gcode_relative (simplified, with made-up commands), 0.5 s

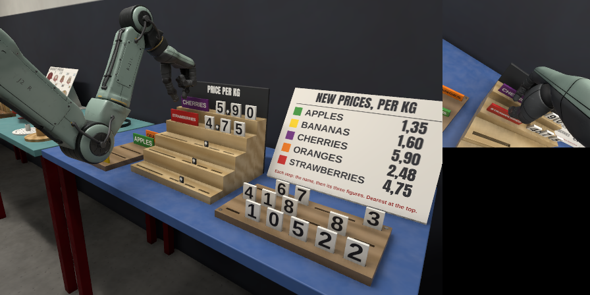R 636 224 234, 13 2 -99, 98 17 13, 6, tips 19 38 149, 21 75 150, 8 52 89, -13 49 79. Base. Camera 189 -633 369, 56 77 -31, 81 -58 2

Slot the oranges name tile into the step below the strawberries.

G91 G1 X-10.0 Y115.6 Z-26.7 A0.0 B-0.8 C0.7 S6.0
